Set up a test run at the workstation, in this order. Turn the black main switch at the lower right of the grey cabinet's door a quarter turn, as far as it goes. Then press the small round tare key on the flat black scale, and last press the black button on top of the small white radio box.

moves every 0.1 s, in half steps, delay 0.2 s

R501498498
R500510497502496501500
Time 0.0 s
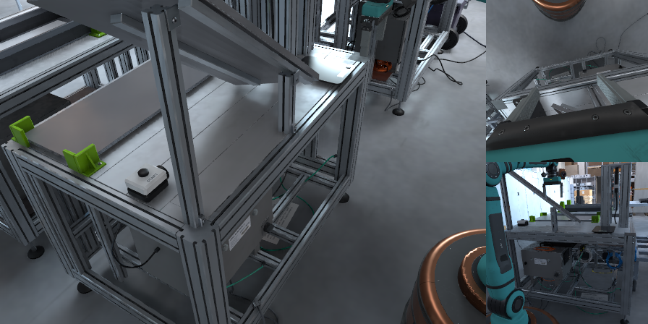C539 R582630530500600500446500416110

R496528495504492505495
R489556491508486509500
R484582488512478514495
R479606484516472518500
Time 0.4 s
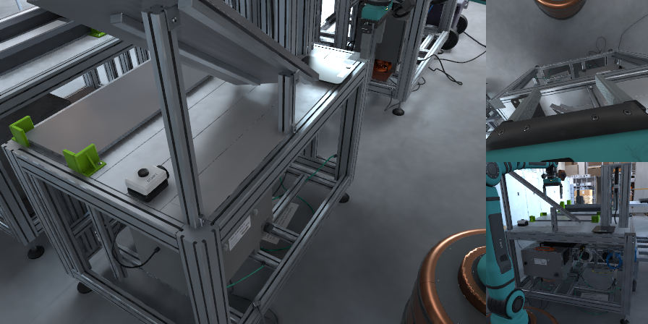C539 R582635530498600502449500414105

R475622483518468519496
R474630482520466520500
R472634483521466522496
R470636484522466520500
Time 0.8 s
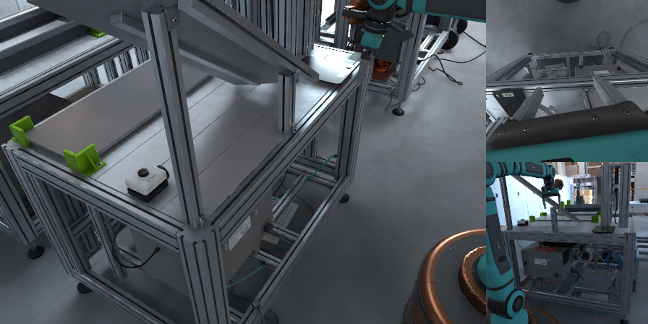C539 R578653527487599510464505407096

R468636485524466521496
R467638487525466520500
R467636487525466520496
R464636487525466517500
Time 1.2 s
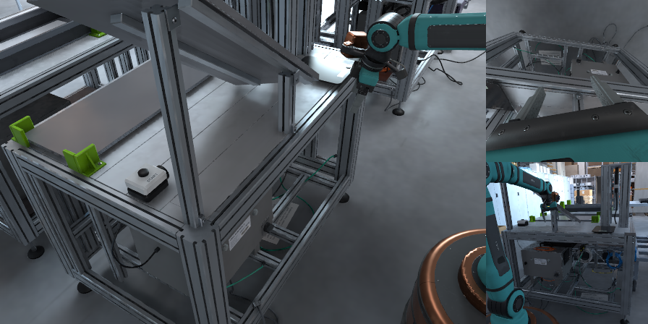C539 R572676525474595519482514403088

R463634489525466517496
R462636490526466515500
R462636490528468517495
R462634490528468517500
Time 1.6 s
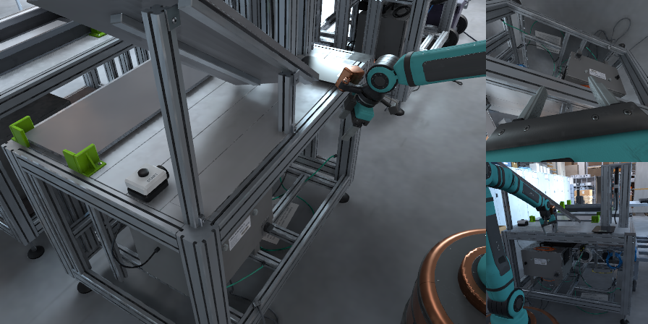C539 R566699524461589525499527404080

R462634493529470515497
R460632496527470514500
R458634495529470512496
R455634496530470513500
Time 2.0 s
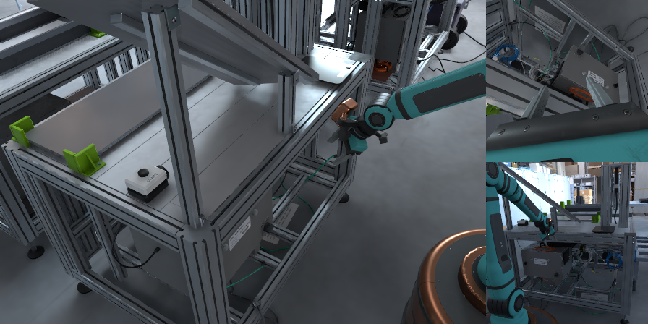C539 R559722523449580531512543410072

R455632496530472513496
R455632496532474515500
R455630496533476513497
R457632497535476514500
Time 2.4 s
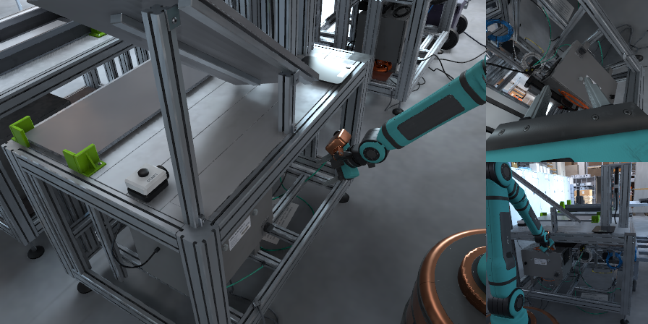C539 R552744523439571535523558422064

R456630498536476515500
R458628498536478518500
R458622498536482518500
R460616499536486518496
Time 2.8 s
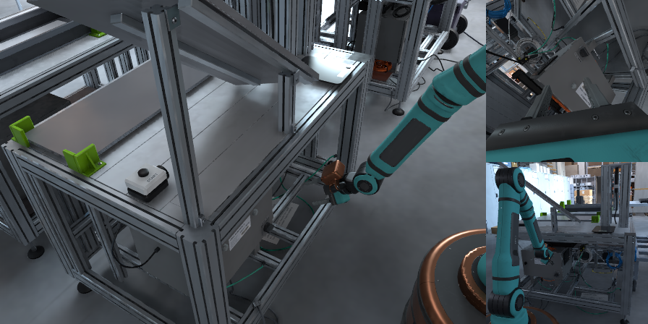C539 R544766522428558539527575439061

R462610500536490518500
R464606500536492518500
R466604501537496521500
R468602503537498521500
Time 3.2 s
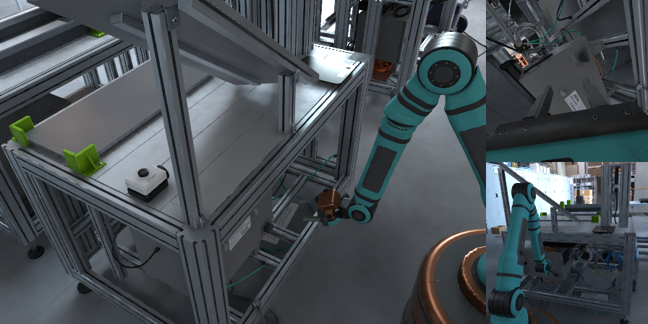C539 R537785522421542544522588458057

R466600501540502521500
R468598503540502521497
R469592501540504521500
R473584502535502520500
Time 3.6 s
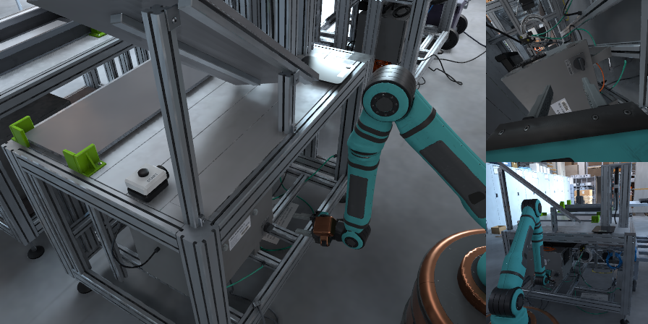C539 R531802523417522551512597478054

R477568500529502518500
R484552501525500514500
R490534500517500511500
hold
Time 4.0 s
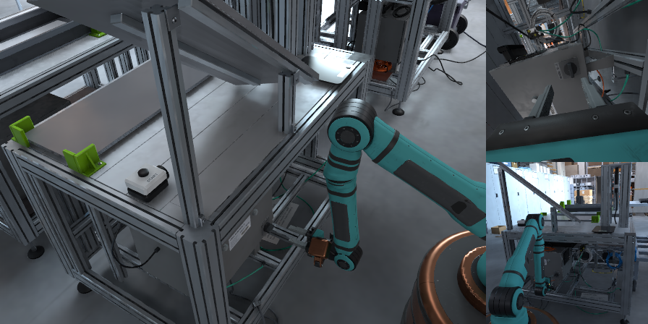C539 R527815523416504554502600496054

hold
hold
hold
hold
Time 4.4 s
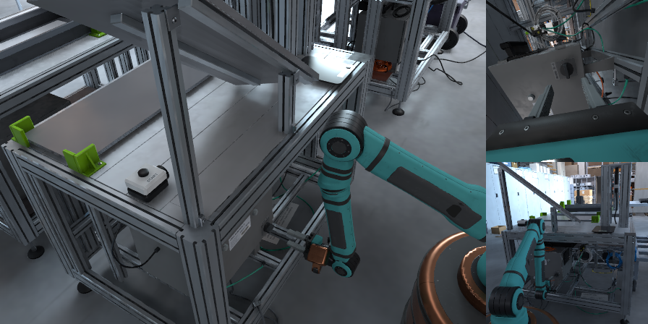C539 R527817523416500554500600500054

R500496500
R500494500
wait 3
R487498510500500500495
R471498521500500500484
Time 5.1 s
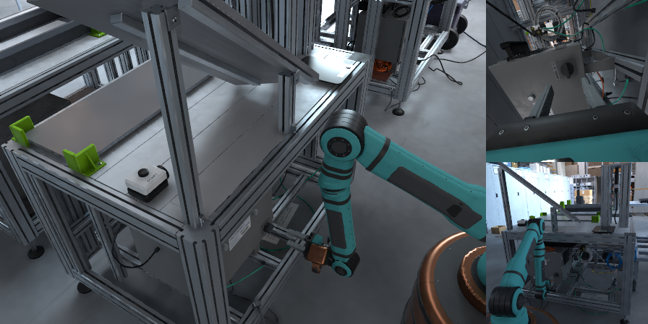C539 R527817523416500554500600500054

R447498535
R434496542500500500495
R432498546
R436496544500500500497
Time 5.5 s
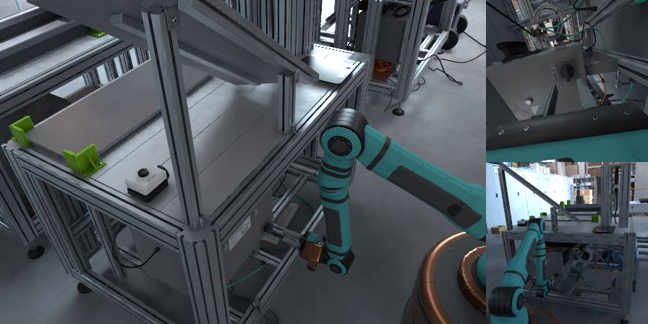C539 R520817527416500554500600500033

R446498537
R457496530
R474498518
hold
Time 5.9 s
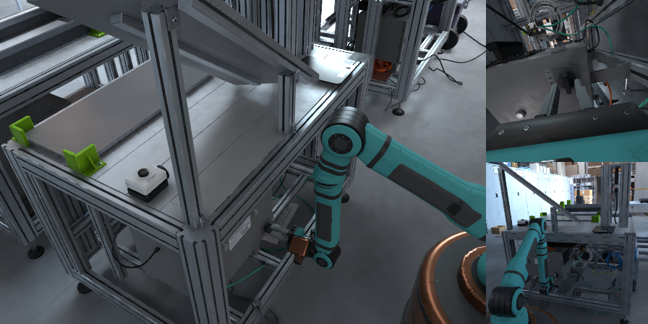C539 R510817534416500554500600500030

hold
hold
R500496500500500500470
hold
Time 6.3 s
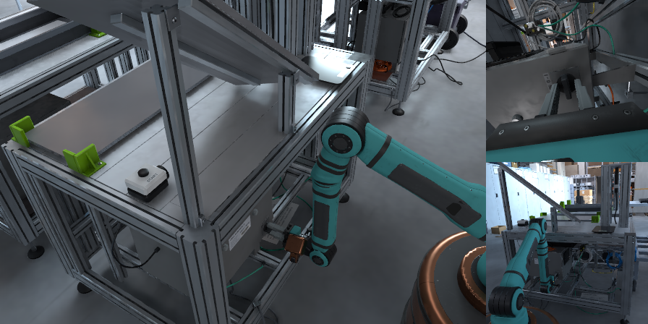C539 R508817535416500554500600500030

hold
hold
R500496500488500509500
R500496500468500521500
R500496500440500537500
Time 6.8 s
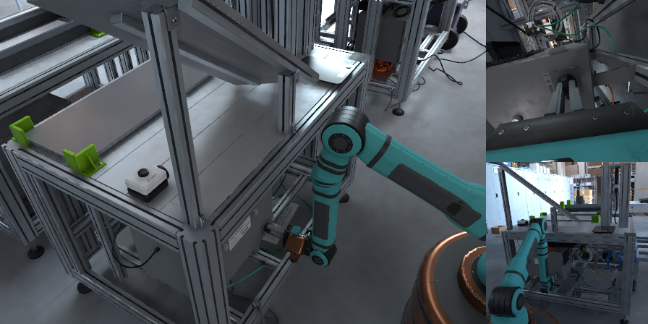C539 R508817535416500554500600500010

R500496500415500553500
R500498500398500565500
R500498500388500572500
R500498500387500574500
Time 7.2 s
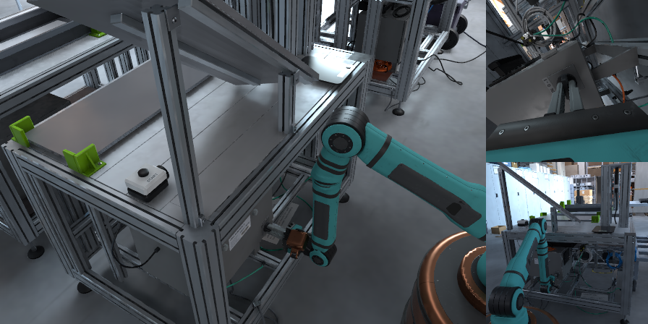C539 R508817535416500554478592467010

R500498500388500572500
R500498500400500564500
R500498500418500553500
R501500498440500537500
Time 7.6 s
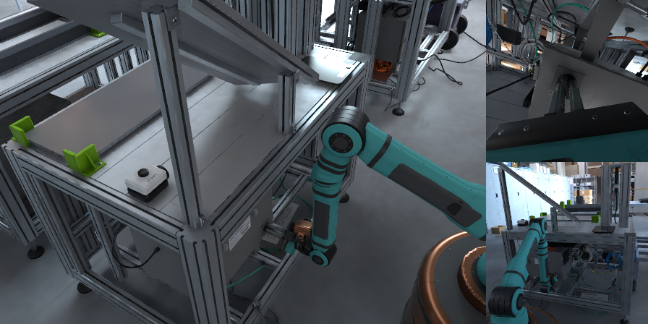C539 R508817535416500554450539423010

R500500497460500525500
R500500497476500514500
hold
hold
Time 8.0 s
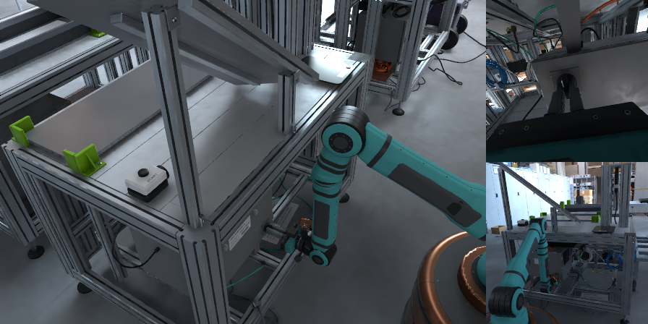C539 R508817535416500554446500416010

hold
hold
R500500497495500504520
hold
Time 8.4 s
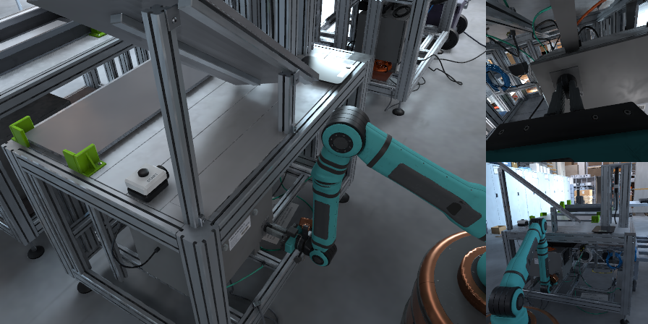C539 R508817535416500554446498416010

hold
hold
R511496496
R527496485501500498500
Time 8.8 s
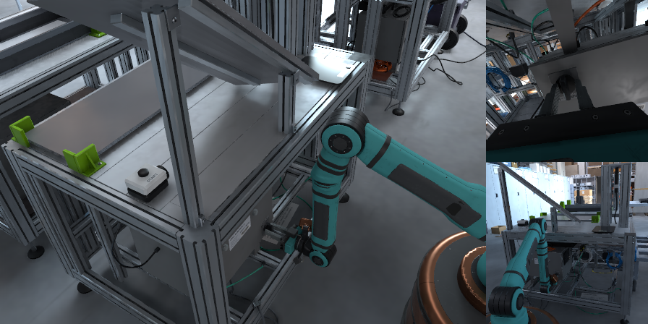C539 R508817535416500554446496416030

R550496468
R574496451504498498500
R595486453502500494497
R612472471499502489500
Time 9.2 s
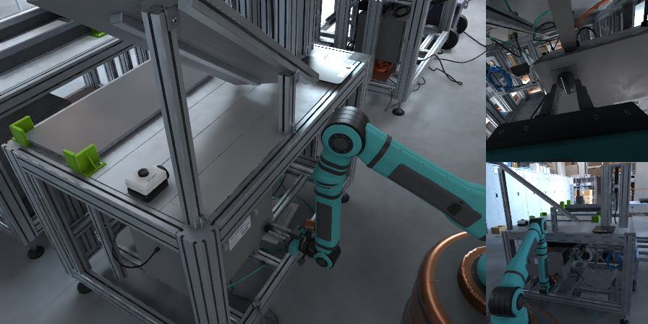C539 R515817531416500554446497416030

R616450501495506484497
R610432535489510479500
R600420560486512476497
R589414577481512475500
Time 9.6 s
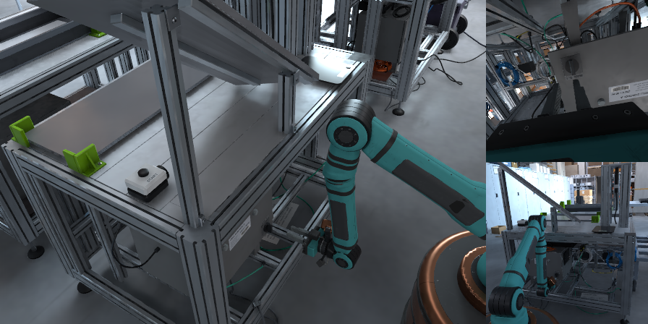C539 R533811529418508556444500417024

R584410581480512474496
R581408581480512474500
R581404576481512475497
R582402574481510475500
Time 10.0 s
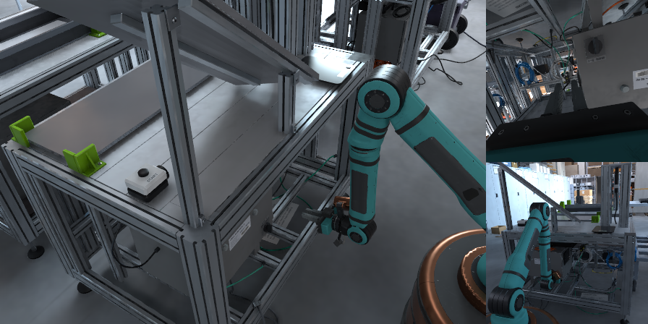C539 R547797541424526559438500421017

R580400570481510475497
R580398570480512477500
R579396564480514477500
R580394563480516480500
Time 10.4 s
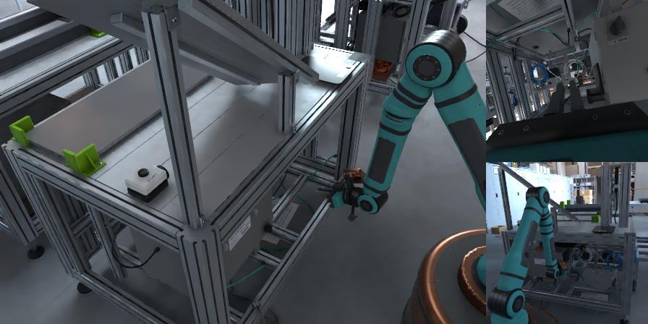C539 R560781553432542560434500425011

R580392560480516480496
R579390559480516480500
R574388561480516480500
R570384560482516481500
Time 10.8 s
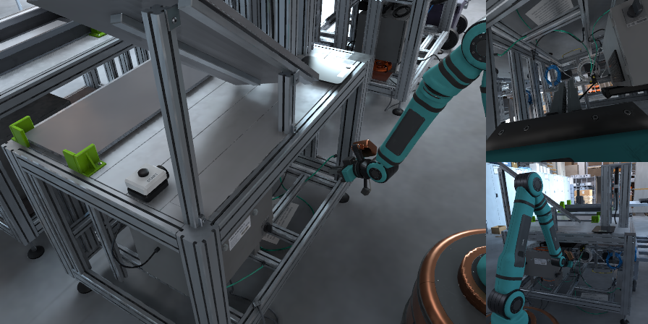C539 R573764564442556559428499431005

R567384560481518482495
R562382561481516482500
R558382563479516484500
R554380565479514484500
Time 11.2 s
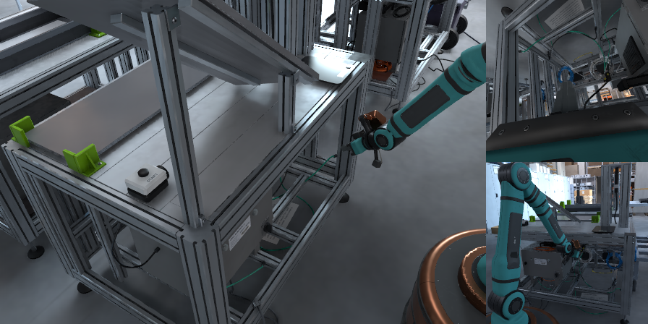C539 R584745574454568557422500438000

R551378565481514485500
R548376568480512487500
R546376568480512487500
R538374568481512485500
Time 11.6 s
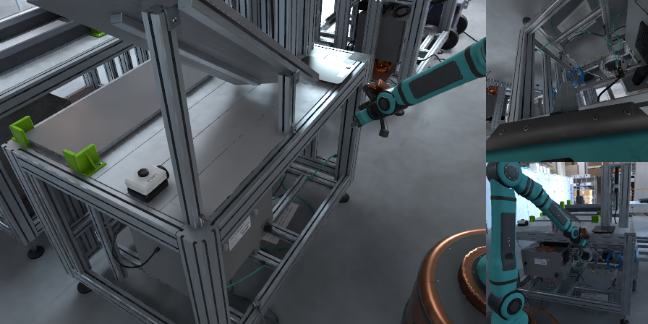C539 R592726584464578551417499444000

R531376567483512486500
R527376569483512486500
R522380576481510488500
R516386584481510488500
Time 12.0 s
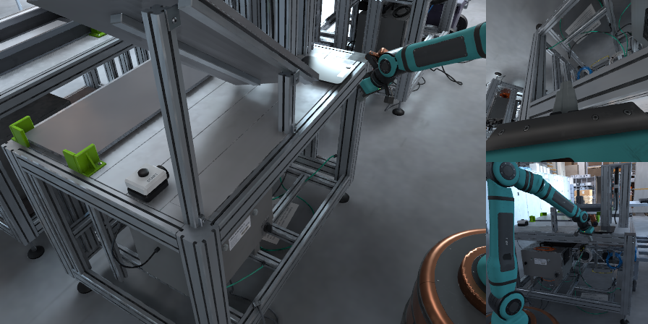C539 R598705596474586544414500449000

R505398595482508491500
R493412606483506489500
R480434611486504492500
R469458605489504494500
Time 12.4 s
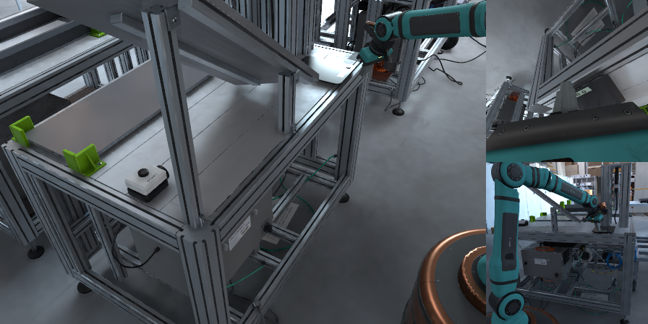C539 R599688611481591536412499453000

R467478591492502497500
R467492571
R476498547498500499500
R486500525
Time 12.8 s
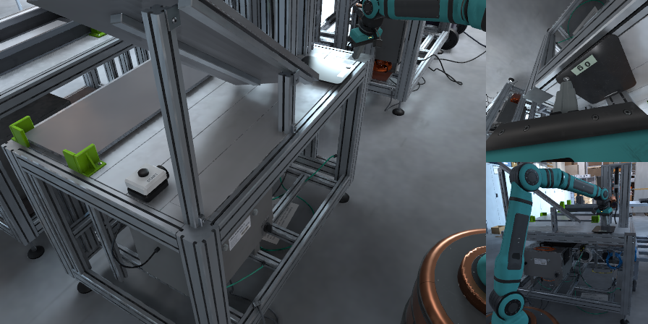C539 R594683628484594530411499455000

hold
hold
hold
hold
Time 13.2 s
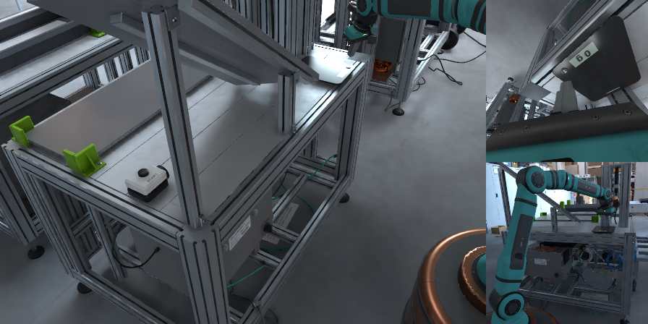C539 R592683631484594530411500455000

hold
R501496496
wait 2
R498514506
R495532513
R492548519
R495552516500502500500
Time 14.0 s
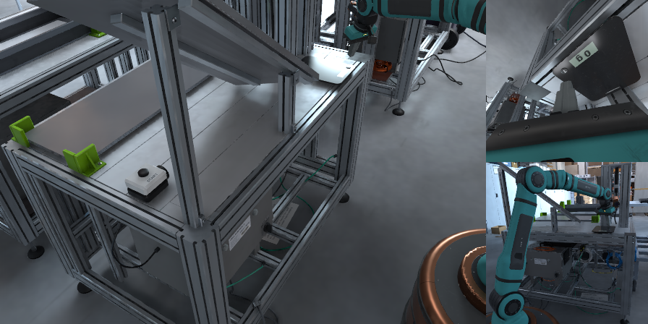C539 R592684631484594530411500455000

R497548510
R500540503
R500530500
R500522497
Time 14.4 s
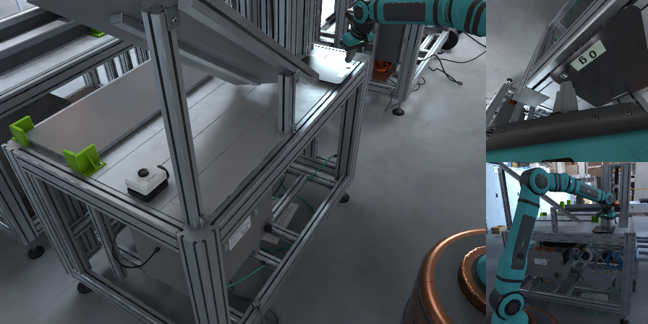C539 R591693634485594530411500455000

R500514497
hold
hold
R500486497
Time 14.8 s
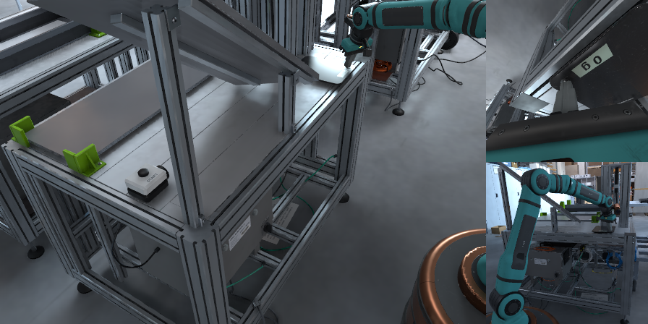C539 R591697634484594531410500455000

R501464496
R503432487
R505410471500498500500
R508414435503496500500
R512436400504494501500
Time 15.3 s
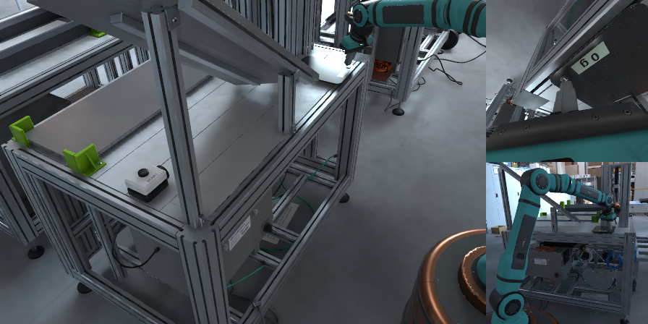C539 R591691634485594530411500455000

R513462373504494501500
R511476362505492504500
R502488357503490502500
R495490357503488502500
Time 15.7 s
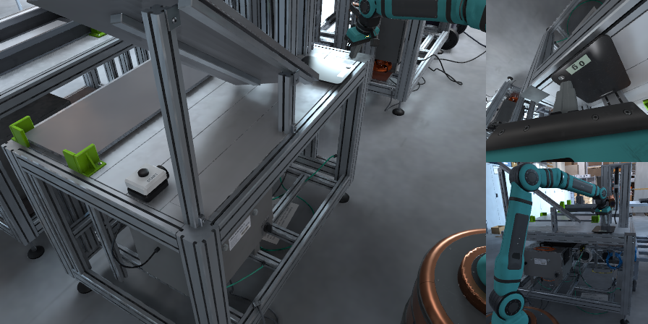C539 R593681618483593532412500453000

R485492356503486502500
R477492358502484501500
R467492357502482501500
R460494360502480501500
